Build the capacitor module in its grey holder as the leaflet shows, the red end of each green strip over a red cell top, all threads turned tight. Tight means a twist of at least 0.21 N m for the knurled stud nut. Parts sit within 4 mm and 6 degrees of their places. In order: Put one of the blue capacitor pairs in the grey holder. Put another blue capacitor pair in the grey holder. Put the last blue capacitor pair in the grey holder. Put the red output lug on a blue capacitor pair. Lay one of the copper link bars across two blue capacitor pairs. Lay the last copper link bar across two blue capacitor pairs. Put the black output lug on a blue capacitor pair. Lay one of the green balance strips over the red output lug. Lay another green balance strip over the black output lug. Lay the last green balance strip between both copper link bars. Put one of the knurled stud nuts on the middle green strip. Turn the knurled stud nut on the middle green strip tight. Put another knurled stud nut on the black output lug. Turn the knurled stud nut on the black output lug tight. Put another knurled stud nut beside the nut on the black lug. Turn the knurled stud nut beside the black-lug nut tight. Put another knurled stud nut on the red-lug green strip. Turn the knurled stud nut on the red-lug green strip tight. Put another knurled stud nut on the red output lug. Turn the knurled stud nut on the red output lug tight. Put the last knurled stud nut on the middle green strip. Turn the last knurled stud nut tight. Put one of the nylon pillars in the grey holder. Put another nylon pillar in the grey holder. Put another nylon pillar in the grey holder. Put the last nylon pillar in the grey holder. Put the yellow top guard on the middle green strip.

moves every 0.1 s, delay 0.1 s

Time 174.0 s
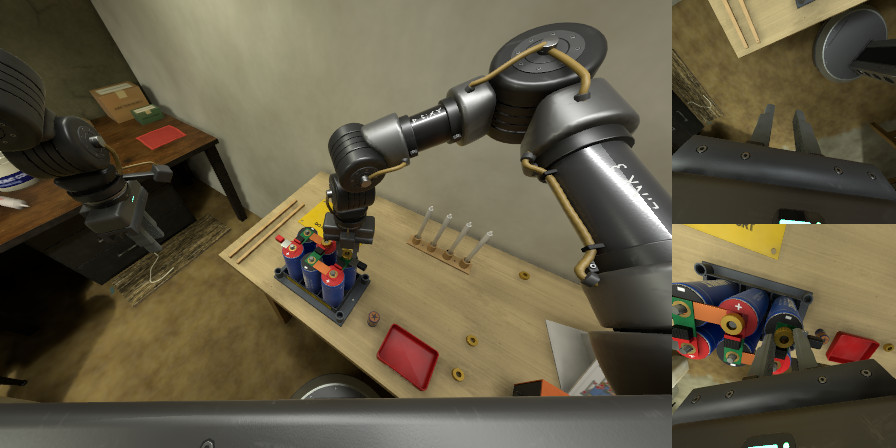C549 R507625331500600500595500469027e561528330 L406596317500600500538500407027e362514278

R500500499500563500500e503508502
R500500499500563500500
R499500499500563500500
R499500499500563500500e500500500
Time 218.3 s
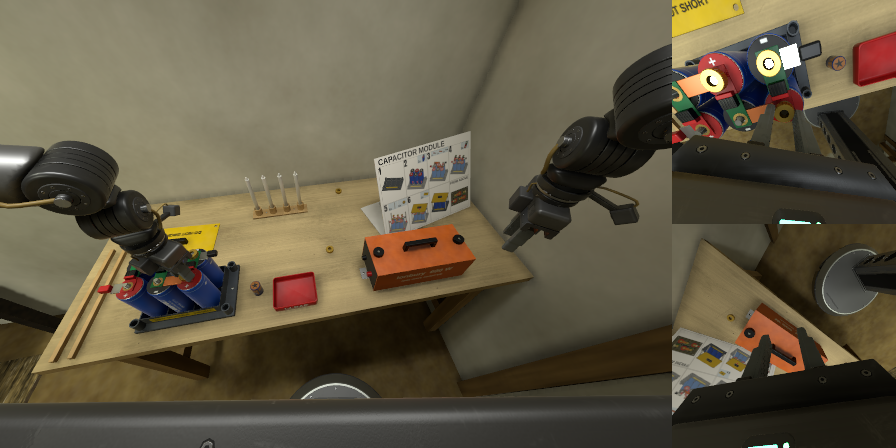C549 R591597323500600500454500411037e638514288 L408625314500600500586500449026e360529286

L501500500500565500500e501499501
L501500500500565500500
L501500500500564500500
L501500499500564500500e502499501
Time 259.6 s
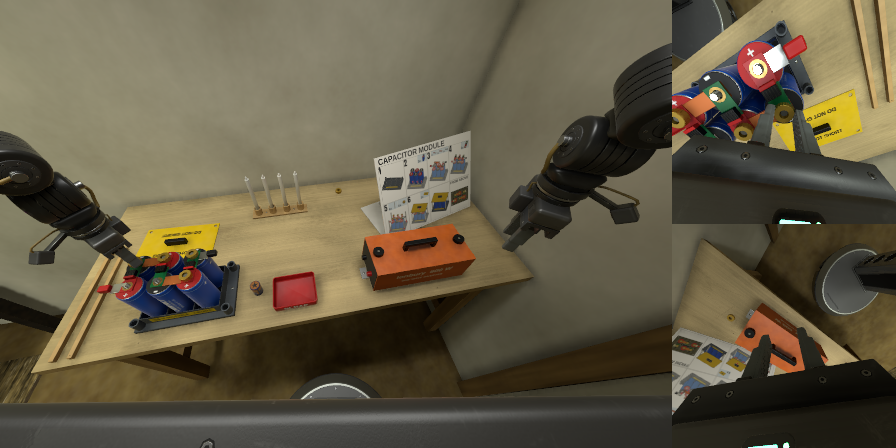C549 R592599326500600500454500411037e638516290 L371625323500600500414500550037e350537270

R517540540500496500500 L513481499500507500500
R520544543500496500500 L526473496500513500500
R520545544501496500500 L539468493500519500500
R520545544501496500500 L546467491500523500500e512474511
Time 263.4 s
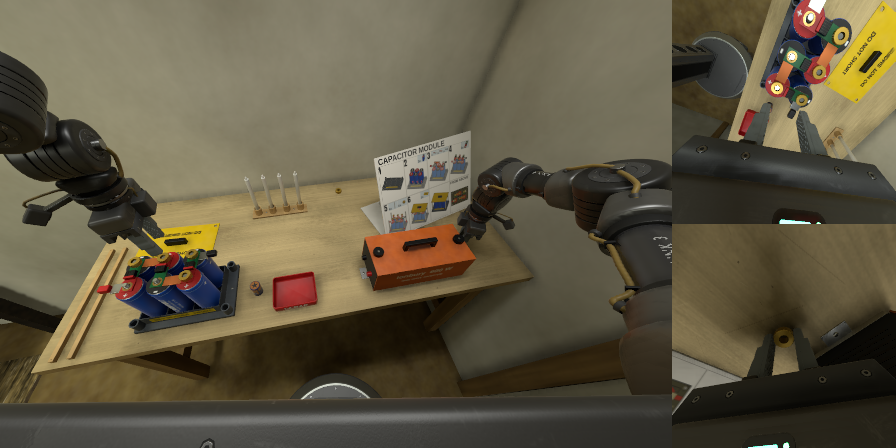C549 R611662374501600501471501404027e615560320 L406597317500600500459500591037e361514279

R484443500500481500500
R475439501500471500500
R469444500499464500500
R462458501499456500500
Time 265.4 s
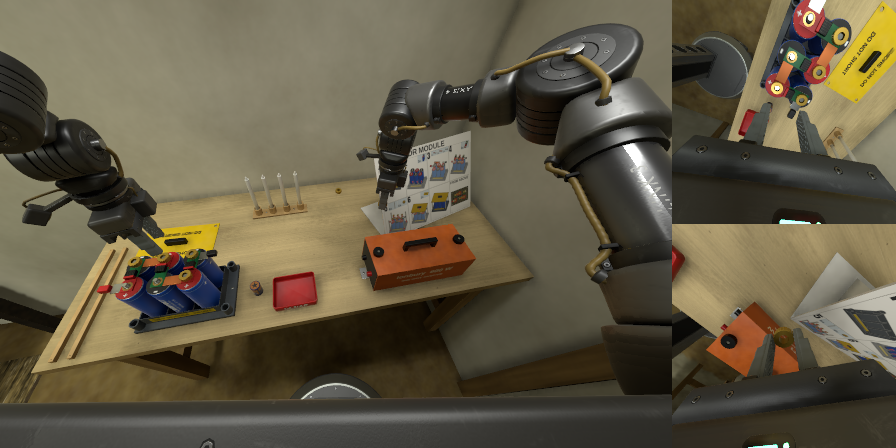C549 R530621374500600500510500599027e567526330 L406597317500600500459500591037e361514279

R457491501500450500500
R465493501500458500500
R475495501500468500500
R487497500500483501500
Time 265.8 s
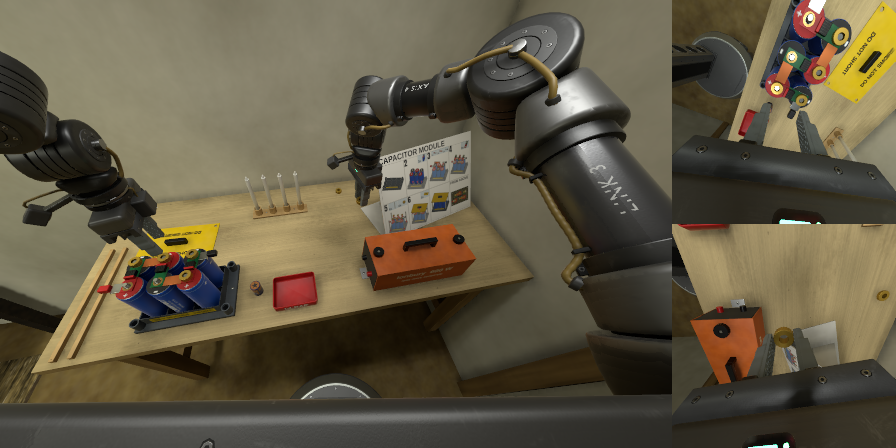C549 R515618374500600500453500588027e554525329 L406598317500600500459500591037e362514279

hold
hold
R501500500500500500500
hold
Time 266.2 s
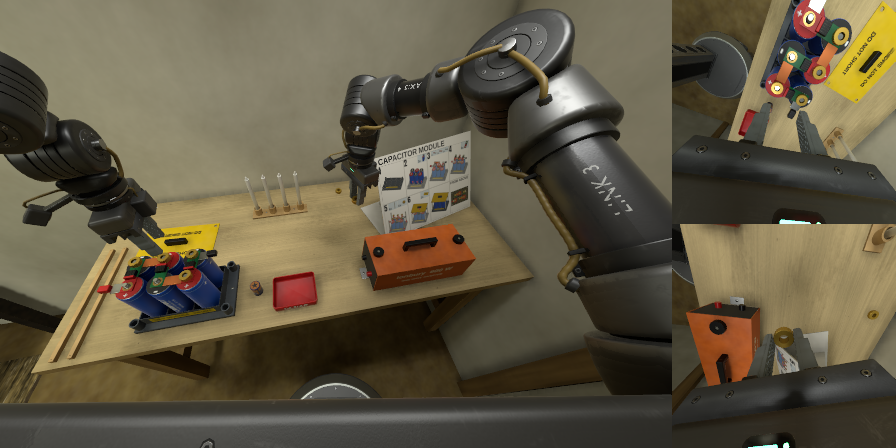C549 R514617374499600500448500585027e552524328 L406597317500600500459500591037e361514279

hold
B500500502
B500500508
B500500518
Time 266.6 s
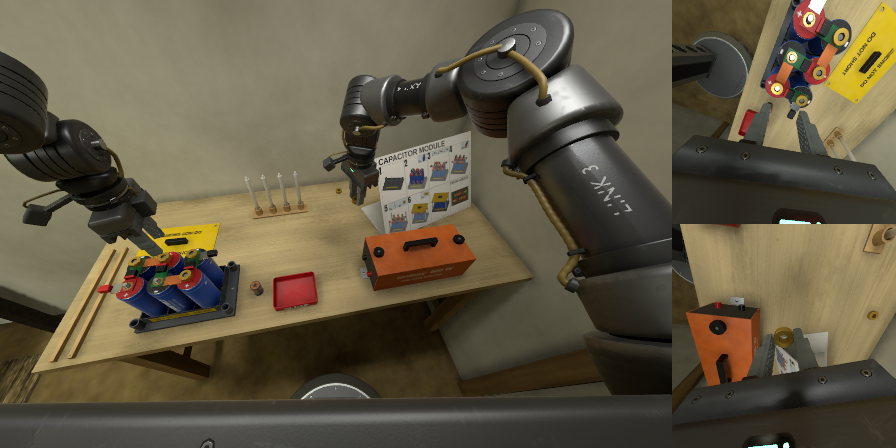C549 R514618374500600500448500585027e552524328 L406597317500600500459500591037e361514279

B500500529
R498500499 L498500499 B500500538
B500500547
L498500499 B500500555
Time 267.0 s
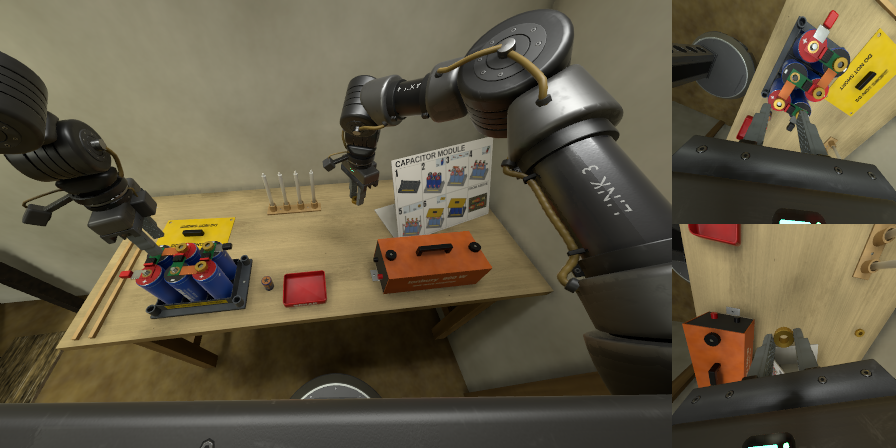C549 R514618374500600500448500585027e552524328 L406597317500600500459500591037e361514279

R499499500 B500500562
L500500499 B500500568
B500500573
L499500498 B500500578
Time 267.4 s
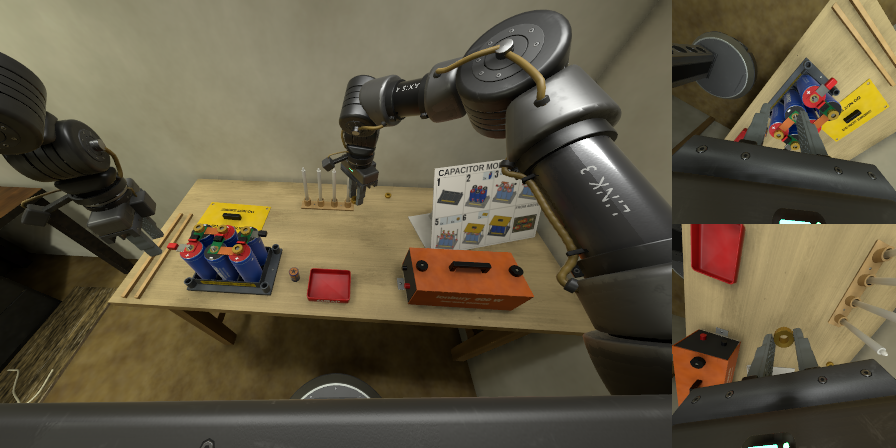C549 R513618374500600500448500585027e552524328 L406598317500600500459500591037e361515278

B500500582
B500500585
R499499499501499500500 B500500586
B500500586
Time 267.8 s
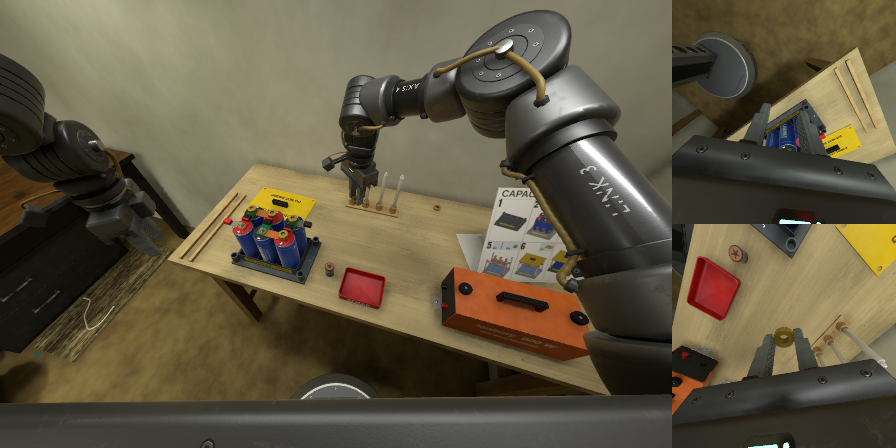C549 R513618374500600500447500585027e552524328 L406598317500600500459500591037e361515278

B500500584
B500500583
B500500578
R501500499 B500500573
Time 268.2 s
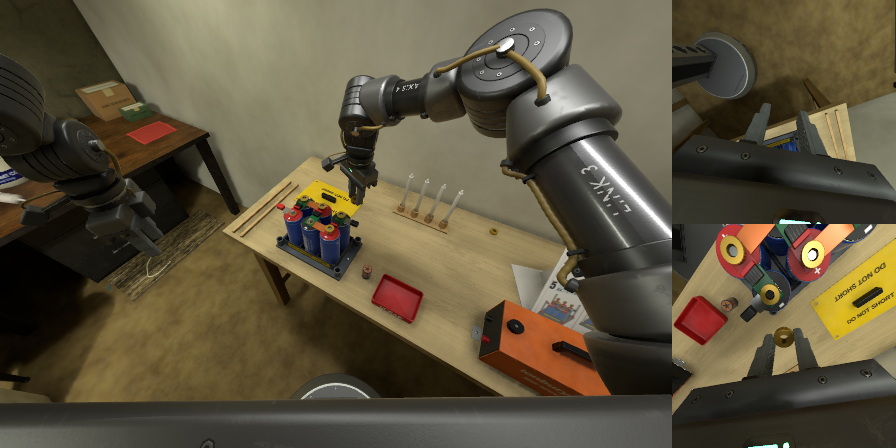C549 R513617374500600500447500585027e552524328 L406598317500600500459500591037e361515278

B500500568
B500500561
B500500554
R502499500 B500500546
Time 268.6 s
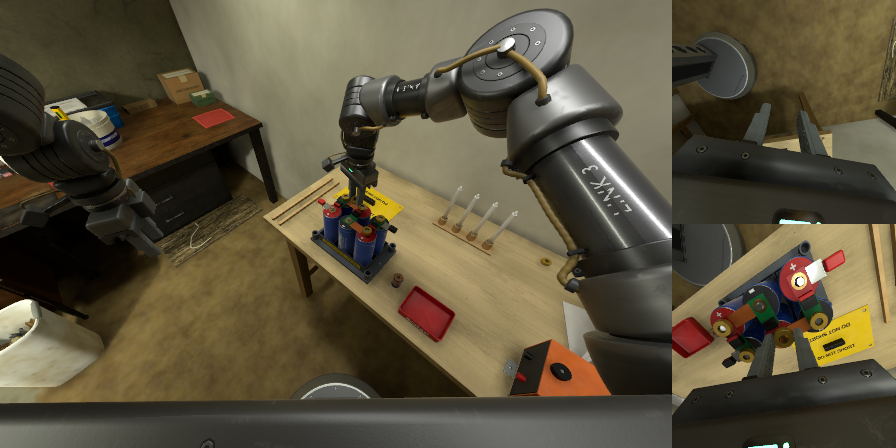C549 R513618374500600500447500585027e552524328 L406598317500600500459500591037e361515278

L502500501 B500500537
B500500528
B500500518
R502500500500501500500 B500500509
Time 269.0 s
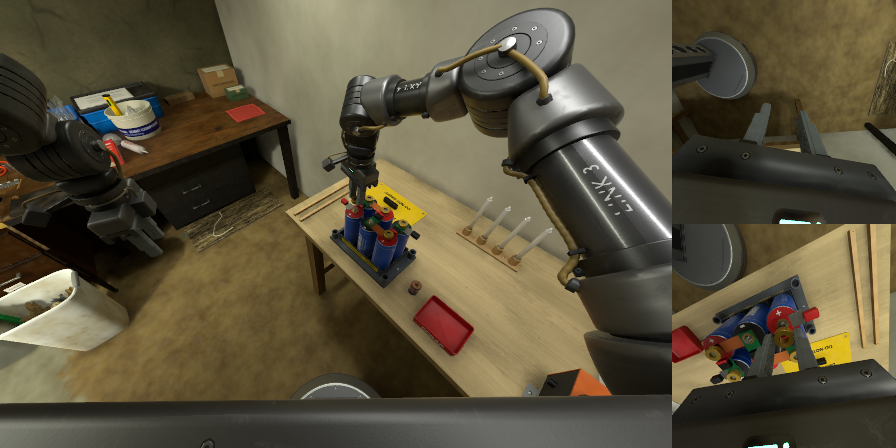C549 R514617374500600500447500585027e553524328 L406598317500600500459500591037e362515279

R502500500 L502499501
hold
hold
hold
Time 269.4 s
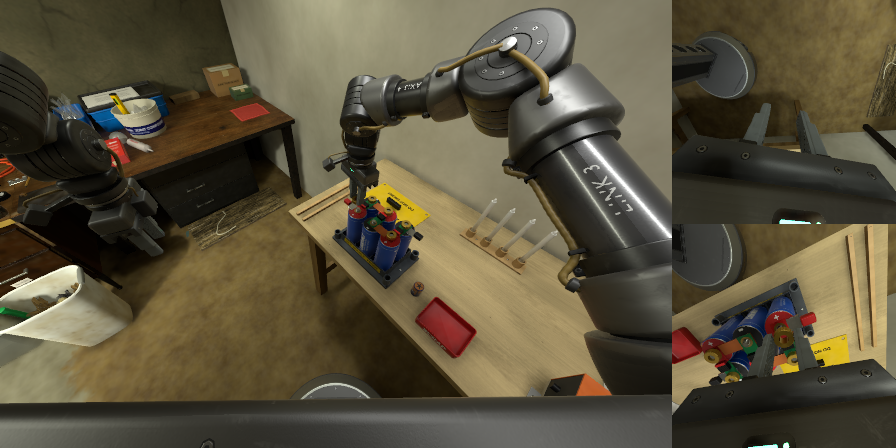C549 R514618374500600500448500585027e552524328 L406597317500600500459500591037e361514279

L499500499
hold
hold
hold
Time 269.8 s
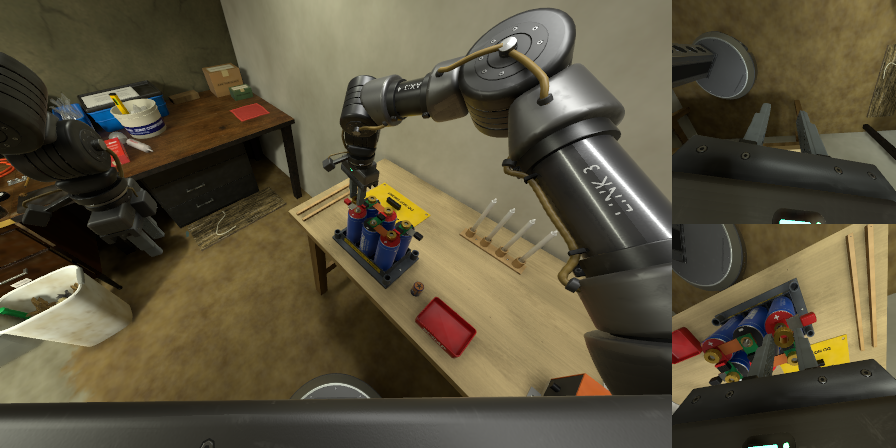C549 R514617374500600500448500585027e553524328 L406598317500600500459500591037e362515279

R503507498
R505513497
R505512497e506512505
R502505499e505511504
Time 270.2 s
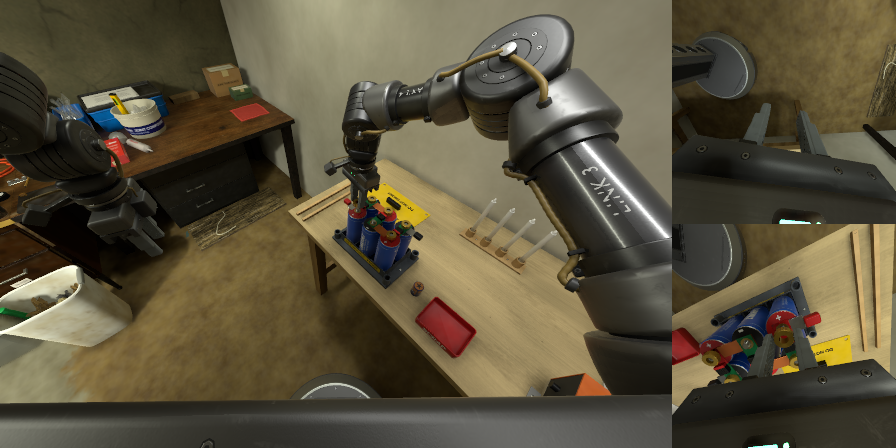C549 R515621373500600500448500585027e554527329 L406598317500600500459500591037e361515279

Re502505502
R500500500
R500500500
hold
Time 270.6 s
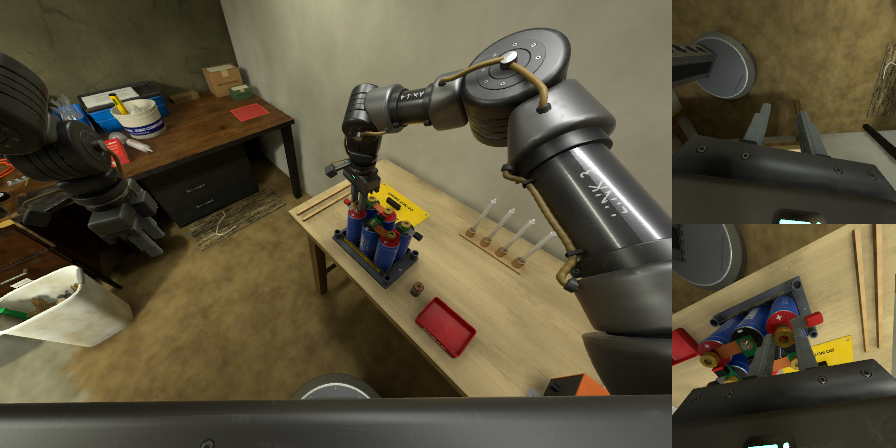C549 R515622374500600500448500585027e555528330 L406598317500600500459500591037e361515279

hold
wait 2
R500500500
R500501500
R500503500
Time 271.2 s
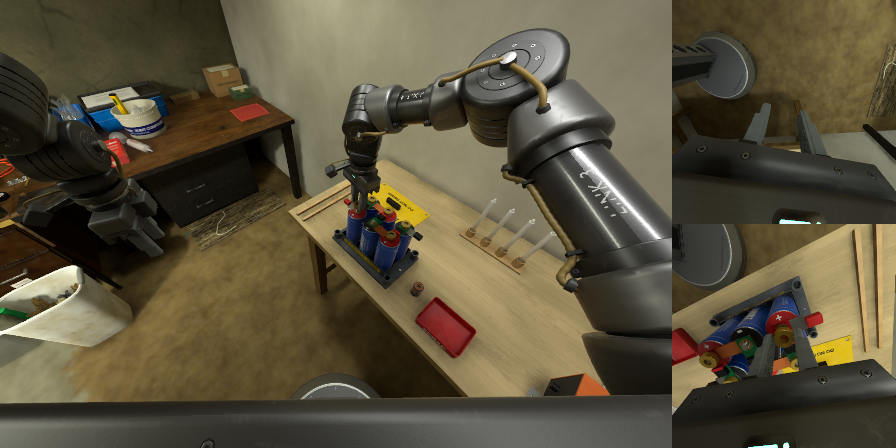C549 R515622374500600500448500585027e555528330 L406598317500600500459500591037e361515279

R500504500
R500504500
R500503500
R501503499
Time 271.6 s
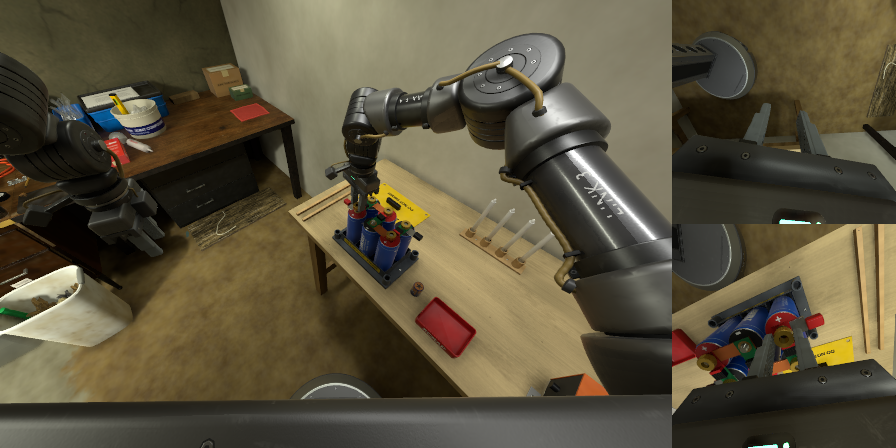C549 R515624374500600500448500585027e555530330 L406598317500600500459500591037e361515279

R501503499
R500504499
R500503500
R500500500
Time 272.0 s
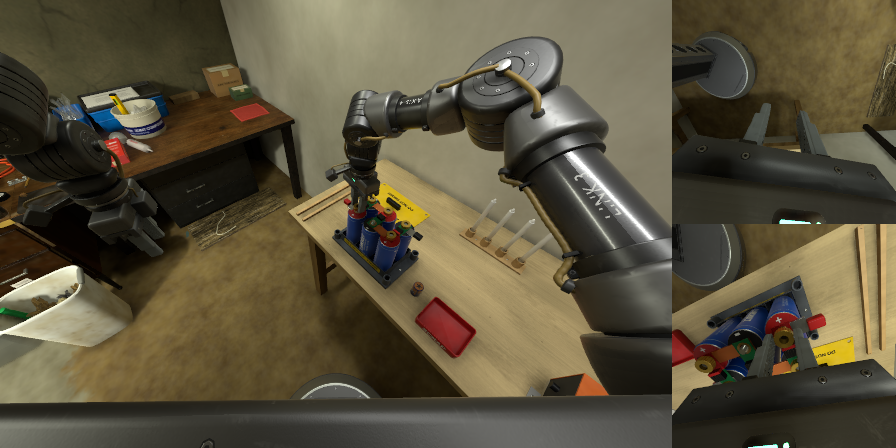C549 R515625374500600500448499585027e555530330 L406598317500600500459500591037e361515279

hold
hold
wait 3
R499500500499525500500
R499500500499549500500
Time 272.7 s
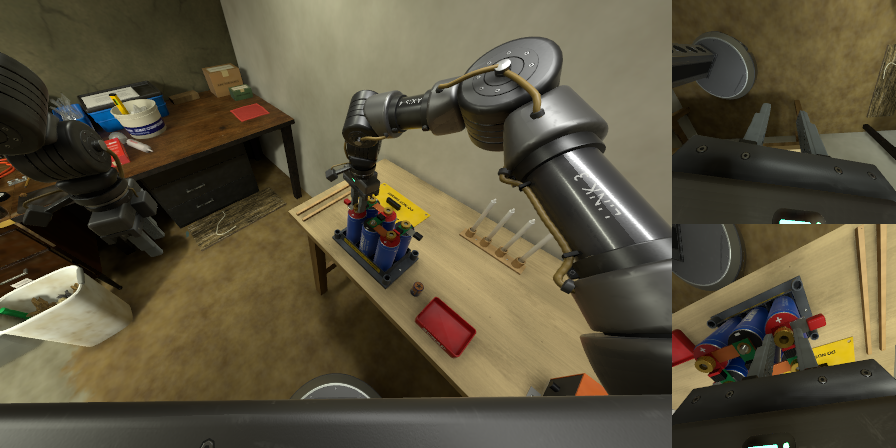C549 R515625374500600500457500590027e555531331 L406598317500600500459500591037e361515279

R499500500499562500500
R499500500500563500500
R499500500500564500500
R499500499500564500500e501509502
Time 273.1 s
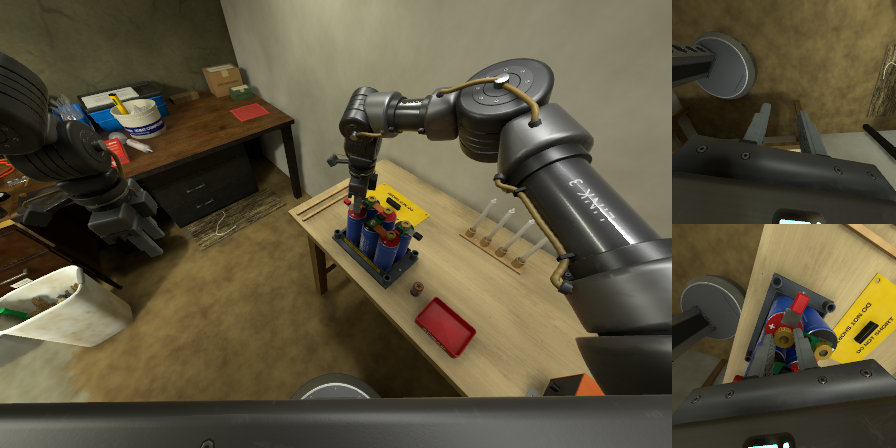C549 R515625374500600499541500591027e556537332 L406598317500600500459500591037e361515279

R499500499500563500500e501500500
R499500499500564500500e499499500
R499500499500563500500e499499500
R499500499500564500500e501500500
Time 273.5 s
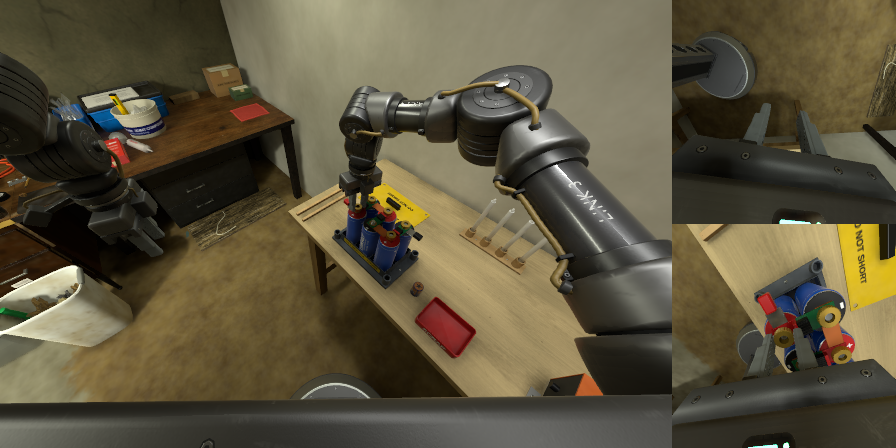C549 R515625374500600499597500526027e557537332 L406598317500600500459500591037e361515279

R499500499500564499500e499501500
R499500499500564499500e499501500
R499500499500563499500e498501500
R499500499500563500500e499500500
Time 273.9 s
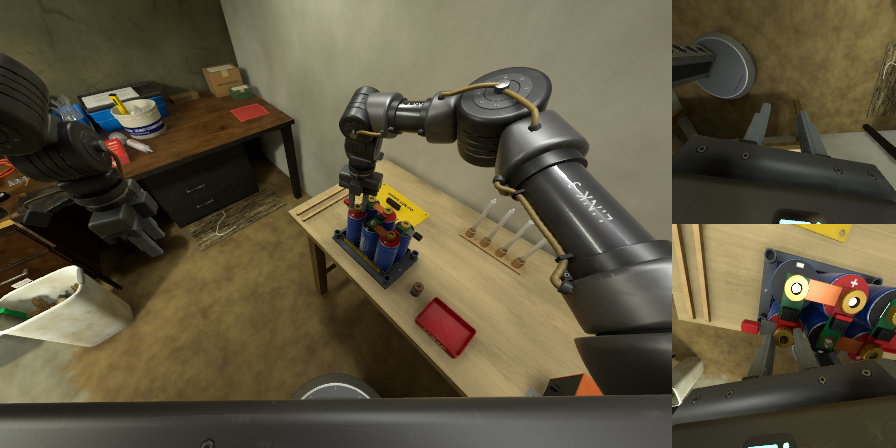C549 R515625374500600500581500442027e557538332 L406598317500600500459500591037e361515279

R499500499500563500500e499500500
R499500499500564500500e499500500
R499500499500564500500e499500500
R499500500500564500500e499501500
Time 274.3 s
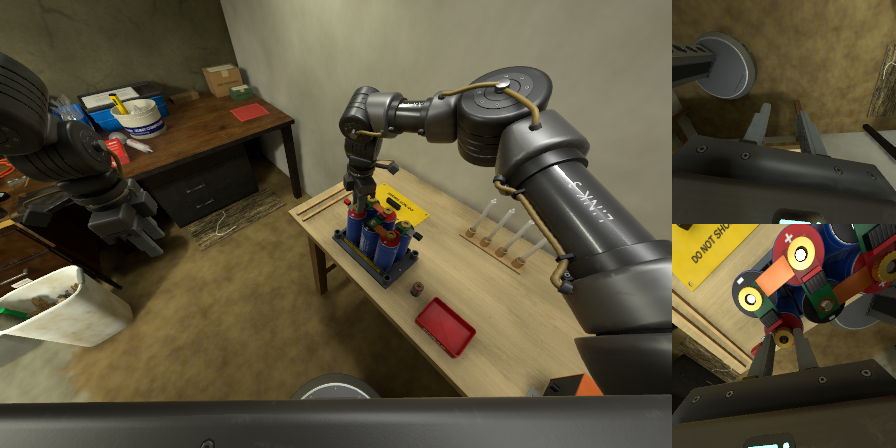C549 R515625374500600500507500400027e557537332 L406598317500600500459500591037e361515279

R499500500500564500500e499500500
R499500500500564500500e499500500
R499500500500564500500e500500500
R499500500500563500500e500501500
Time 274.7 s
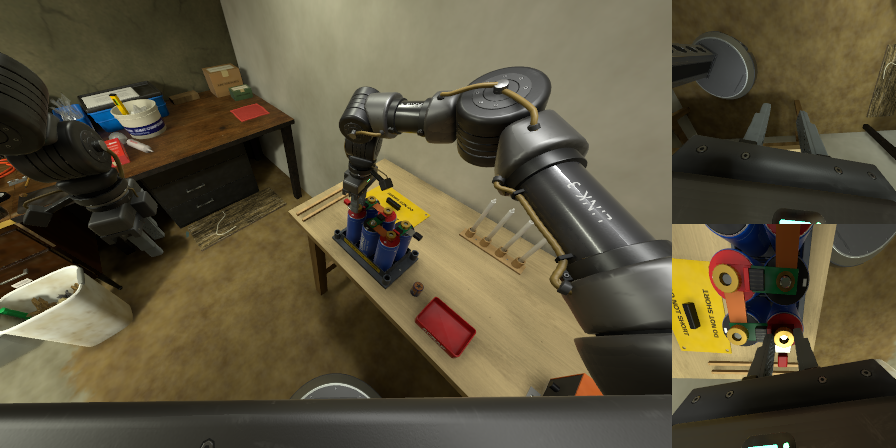C549 R515625374500600499428500431027e556537332 L406598317500600500459500591037e361515279

R499500500500564500500e502501500
R499500500500559500500
R499500500500539500500
R499500500500517500500
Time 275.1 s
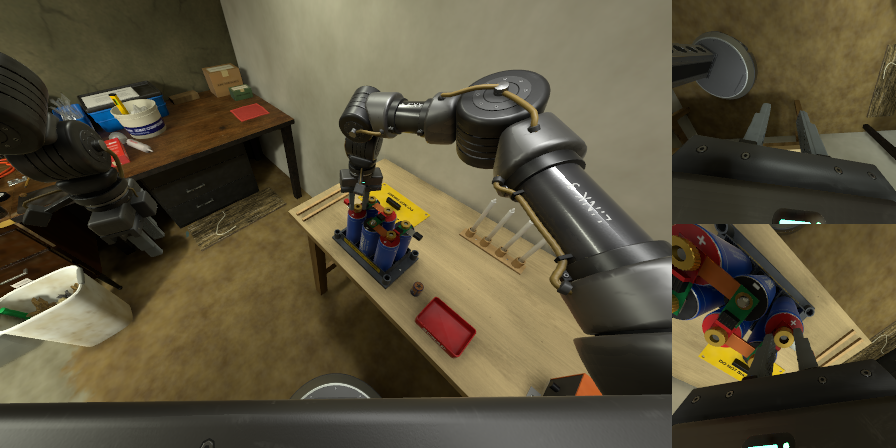C549 R515625374500600499400500500027e557539332 L406598317500600500459500591037e361515279

hold
hold
R499500500500499500510
R499500500500499500508
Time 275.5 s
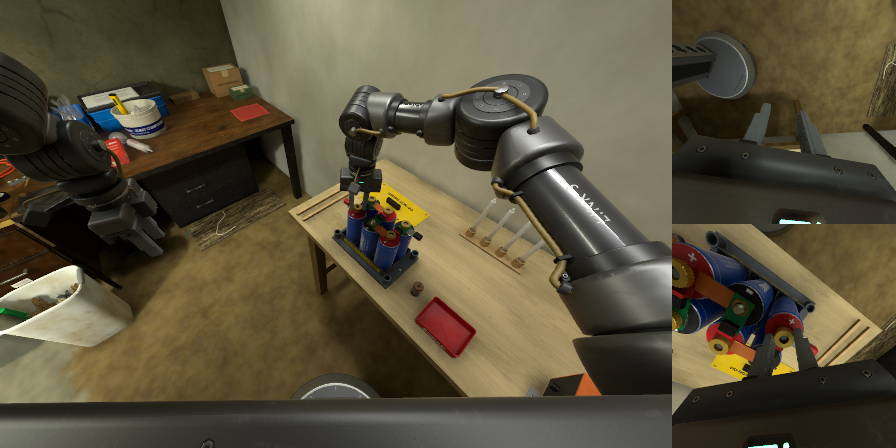C549 R515625374500600499400500504027e557539332 L406598317500600500459500591037e361515279

hold
hold
R501500500500496500500
R501499499500476500500e498492499
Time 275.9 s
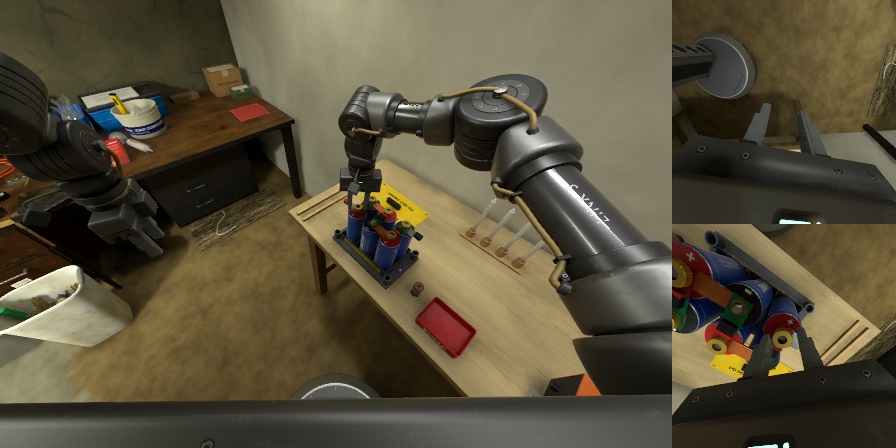C549 R515625374500600499400500502035e557539332 L406598317500600500459500591037e362515279

R501499500500454500500
R500499500501441500500
R500500500500438501500e497483496
R500499500500437501500
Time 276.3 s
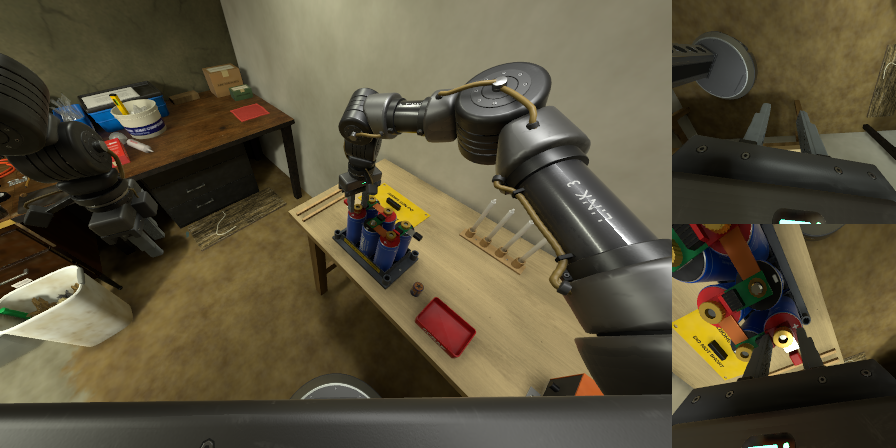C549 R515625374500600500423500436035e556534331 L406598317500600500459500591037e361515279

R501499500500437500500
R500500499500438500500e497493498
R500500500500438500500e499500500
R500500500500438500500e501503501
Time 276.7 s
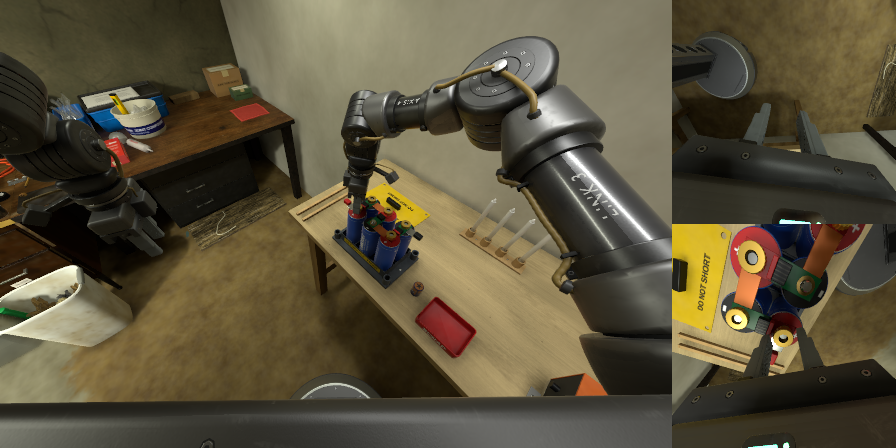C549 R515625374500600500500500400035e554530330 L406598317500600500459500591037e361515279

R501500500500438500500e502500500
R500500500500438500500e501500500
R500500500500439501500
R500500500500438501500e499499500
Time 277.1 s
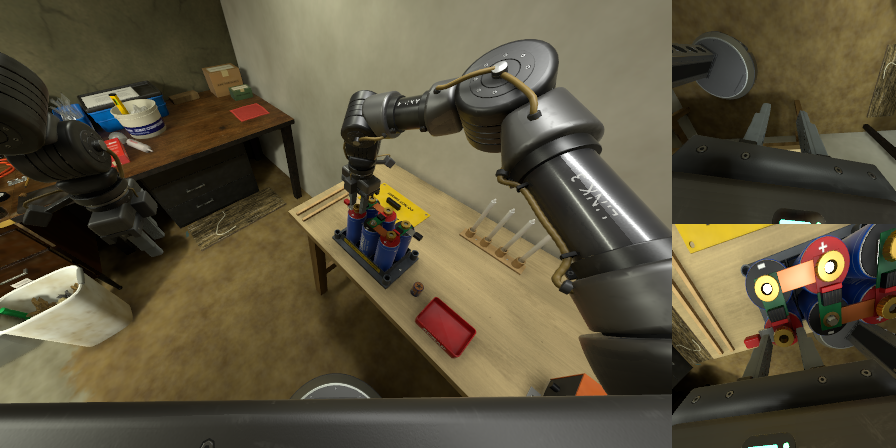C549 R515625374500600500576500435035e554531330 L406598317500600500459500591037e361515279

R500500500500438500500e500501500
R500500500500438500500e500504501
R500500500500438500500e500501500
R501500500500438500500e501500500
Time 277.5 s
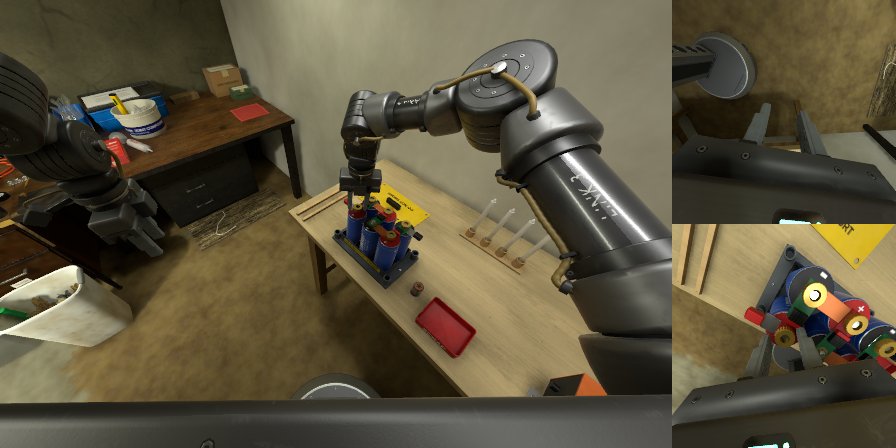C549 R515625374500600500599500515035e554531330 L406598317500600500459500591037e361515279

R500499500500438500500e500497499
R500499500500437501500e500499500
R500500499500437501500e501499500
R500500499500437500500e501500500
